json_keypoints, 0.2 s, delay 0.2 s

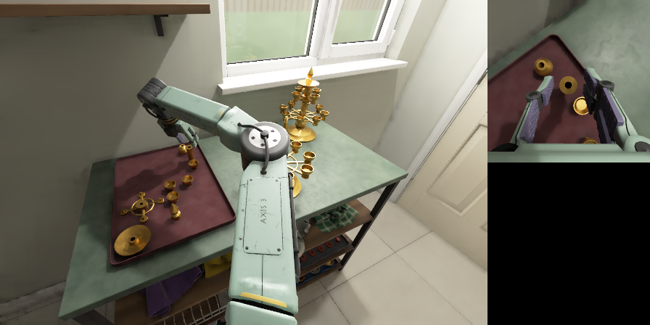R 912 210 107, 47 -11 -88, -23 -97 0, 46. Base. Camera 242 -1 521, 79 -1 -62, -1 -100 0
{"arm": {"points": [855.9, 223.7, 211.9, 919.9, 242.4, 106.8, 904.6, 177.9, 106.8]}, "base": [0.0, 0.0, 0.000]}

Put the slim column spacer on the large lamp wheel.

{"arm": {"points": [856.8, 224.2, 189.1, 920.8, 242.9, 84.0, 905.4, 178.4, 84.1]}, "base": [0.0, 0.1, 0.000]}
